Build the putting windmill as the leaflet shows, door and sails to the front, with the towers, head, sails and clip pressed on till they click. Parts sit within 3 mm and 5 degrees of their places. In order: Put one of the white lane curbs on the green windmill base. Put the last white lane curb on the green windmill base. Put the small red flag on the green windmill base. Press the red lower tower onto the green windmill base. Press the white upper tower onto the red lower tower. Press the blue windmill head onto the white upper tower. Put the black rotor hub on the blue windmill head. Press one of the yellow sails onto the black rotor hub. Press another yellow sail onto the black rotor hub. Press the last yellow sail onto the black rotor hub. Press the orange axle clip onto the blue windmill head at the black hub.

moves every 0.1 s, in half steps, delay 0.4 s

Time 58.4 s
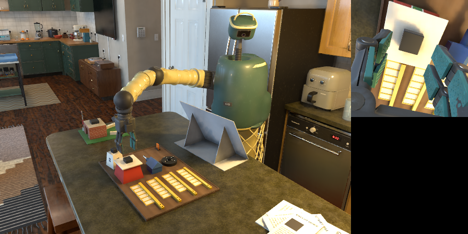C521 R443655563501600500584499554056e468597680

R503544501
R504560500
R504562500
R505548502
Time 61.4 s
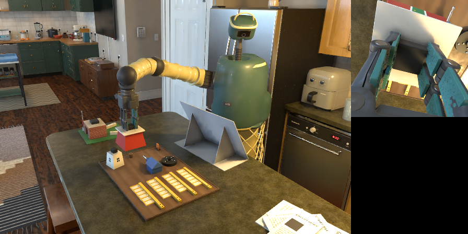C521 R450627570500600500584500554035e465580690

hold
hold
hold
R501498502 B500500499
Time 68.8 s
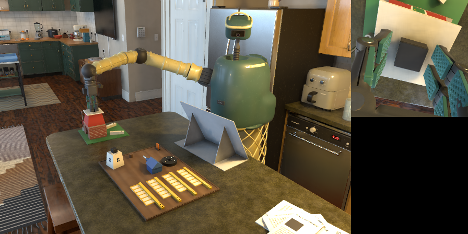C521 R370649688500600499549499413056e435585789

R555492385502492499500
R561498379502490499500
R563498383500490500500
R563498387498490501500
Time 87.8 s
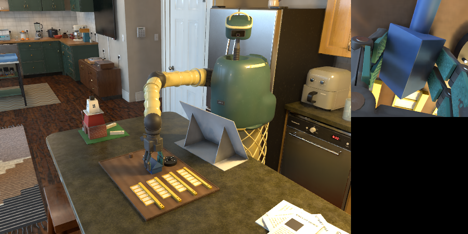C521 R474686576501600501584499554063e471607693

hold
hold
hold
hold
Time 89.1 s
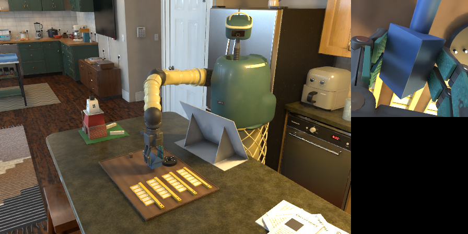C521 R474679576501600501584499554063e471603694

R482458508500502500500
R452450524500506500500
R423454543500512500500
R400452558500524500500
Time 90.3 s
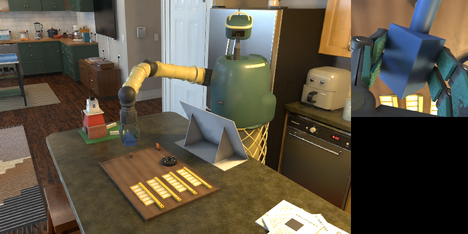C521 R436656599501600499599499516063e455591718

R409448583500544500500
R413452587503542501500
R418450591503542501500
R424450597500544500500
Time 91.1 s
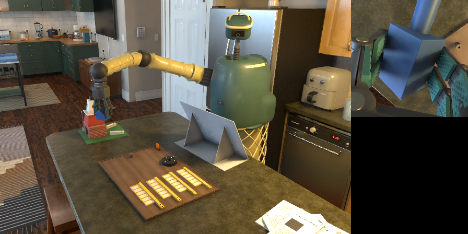C521 R399636633501600499590499457063e445582742

R444452618502542499500
R445448615503536501500
R448450612503530501500
R459468596502520499500
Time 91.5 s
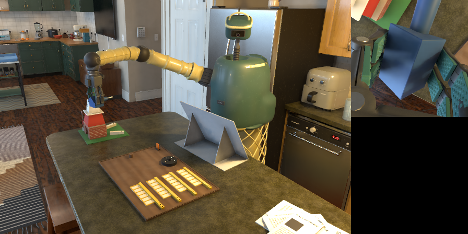C521 R385626657500600498572499430063e441577761

R470492574500510500500
R482516537
R495524507
R503520496
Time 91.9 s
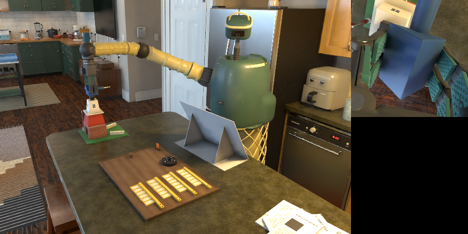C521 R373616681500600499552499414063e440573778

R503510496
hold
hold
hold
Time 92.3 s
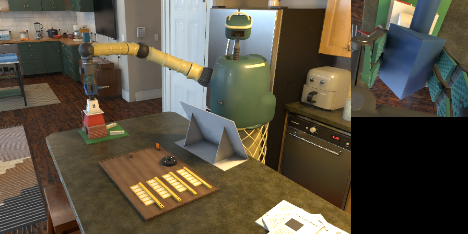C521 R369619688500600499549499413063e439575785

R503498498
hold
R505502497
R508506493500502500500
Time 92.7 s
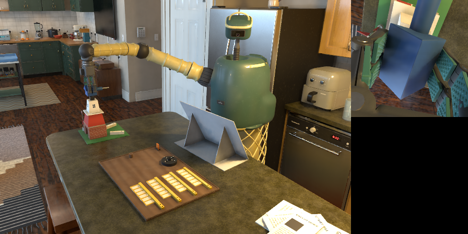C521 R369620688500600499549499413063e439575786

R506506494
R503502496
hold
hold
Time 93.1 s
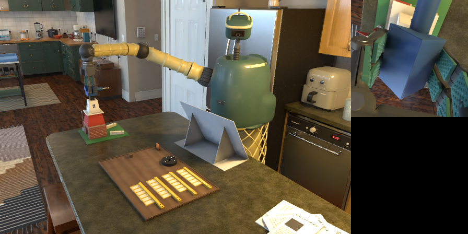C521 R370621688500600499549499413063e439575786

hold
hold
R503496498
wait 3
R501500502
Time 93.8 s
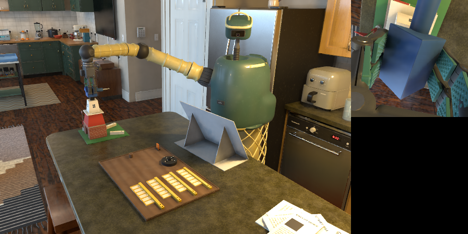C521 R370622687500600499549499413063e439576785

hold
R502500503
hold
R501498502
hold
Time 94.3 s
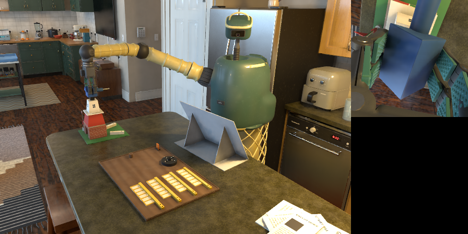C521 R370622687500600499549499413063e439576785

hold
hold
R503500498
hold
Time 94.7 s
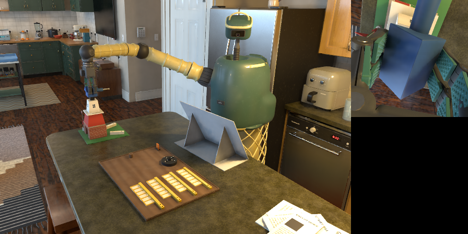C521 R370622688500600499549499413063e439576786

R502502499
R503506501
R504512500
R504518500
R503522498
R501520497
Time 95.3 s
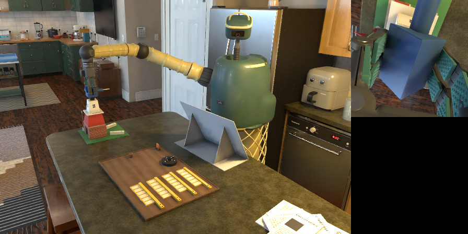C521 R370622688500600499549499413063e439576786

R503518498
R503516498
hold
R502512499
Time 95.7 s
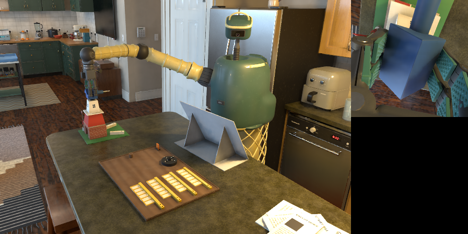C521 R370626688500600499549499413063e438577787

R502504499
R503494498
hold
hold
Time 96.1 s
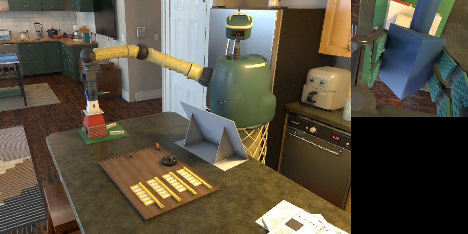C521 R370628688499600499549499413063e438578787

R503500498
R503508498
hold
hold
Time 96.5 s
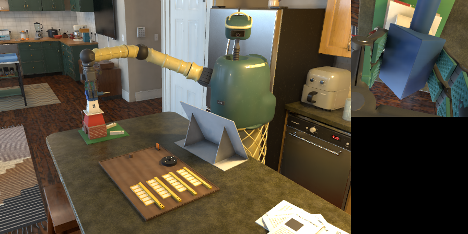C521 R370628688500600499549499413062e438578787

R503508496
hold
hold
R503508498502500499537
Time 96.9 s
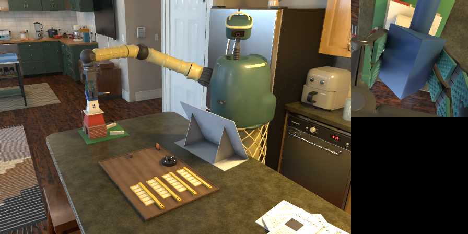C521 R370628688499600499549499413063e438578787

hold
hold
hold
hold
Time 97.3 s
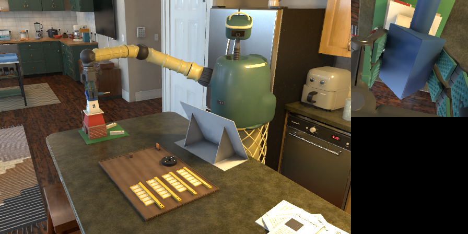C521 R370628688500600499549500413063e438578787

hold
R502494499
R502482499
R506460494
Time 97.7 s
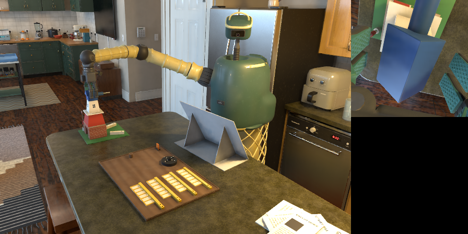C521 R370629688500600500549500413100e438578787

R510436485
R529432461500502500500
R555448426
R571466401500504500500
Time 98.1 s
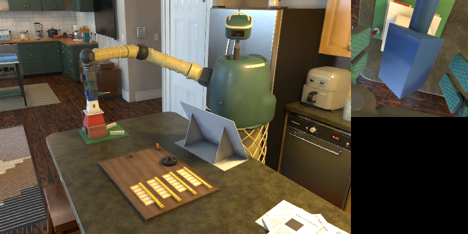C521 R370627688500600500549500413100e438578786

R578478393500508500500
R581484391500510500500
R586484391500508500500
R590488390500508500500
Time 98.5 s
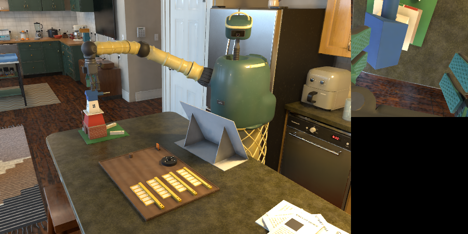C521 R378615676500600499548499412100e441572780

R595496395500508500500
R595504399498510501500
R595506404498510501500
R601508410500508500500
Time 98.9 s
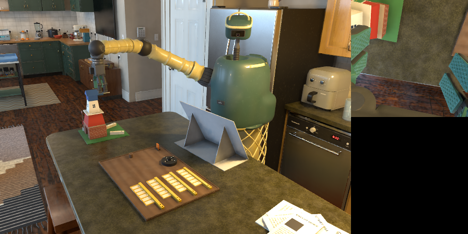C521 R396611653500600500542500409100e445567764

R607510417500508500500
R609516424499510498500
R605524430497510499500
R604536436498508501500
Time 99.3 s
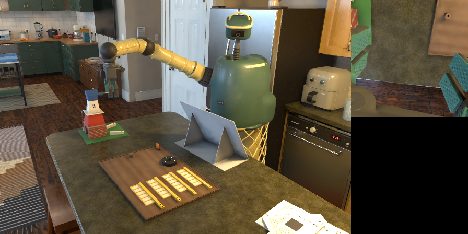C521 R416612632500600500535500406100e451564748

R609544442500508500500
R617550447499508498500
R620550452499510498500
R615554456499510498500
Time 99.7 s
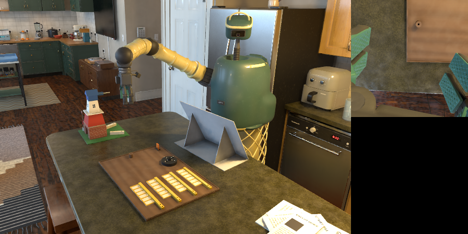C521 R439616616499600500528500404100e458562736

R611560461500508500500
R605572467500508500500
R594584471499508498500
R576600476499506498500
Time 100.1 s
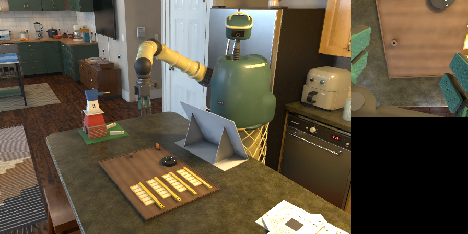C521 R464627604500600500522500402100e464562726

R557614480497504499500
R538620486
R521616493500502500500
R508598498
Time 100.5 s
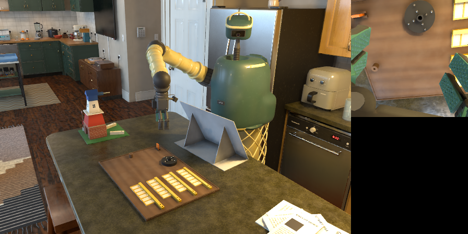C521 R485644597500600500516500401100e469564716

R503572501
R501542502
R501518502
hold
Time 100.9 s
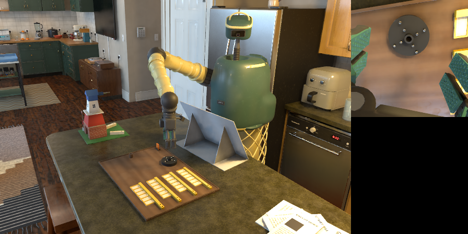C521 R493669595499600500514500401100e471573708

hold
hold
hold
hold
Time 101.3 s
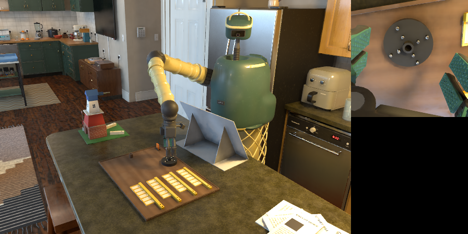C521 R493677595499600500514500401100e470578706

R498500501
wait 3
R500524500
R498548501
R498564501
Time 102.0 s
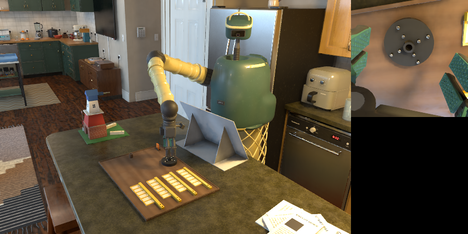C521 R492677595500600500514500401100e470578706

R499564498
R500550500499498498500
R498530501
R497514502498500501500
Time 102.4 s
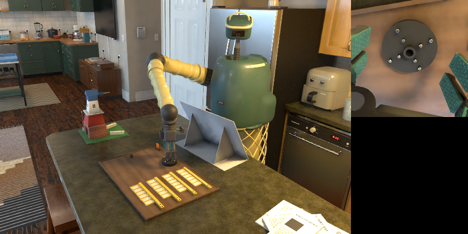C521 R492683595500600500514500401100e469580705

hold
hold
hold
hold
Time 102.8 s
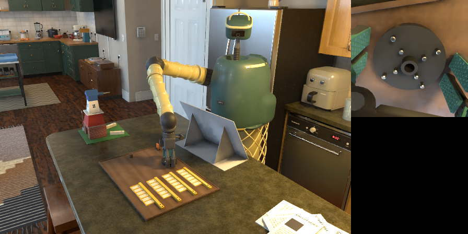C521 R492693595500600500515500401100e468586703

R500500500500500500460
R503500501500500500460
R503500501500500500460
R500498500500500500460
R500506500500500500490
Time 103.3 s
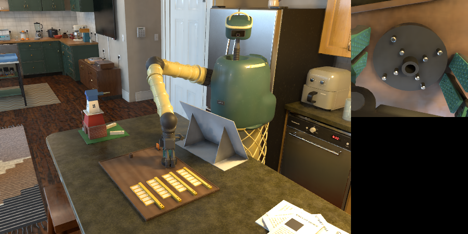C521 R492693595500600499514499401100e468586703

R500504500500500500490
R500496500500500500490
R500480500
R498466501
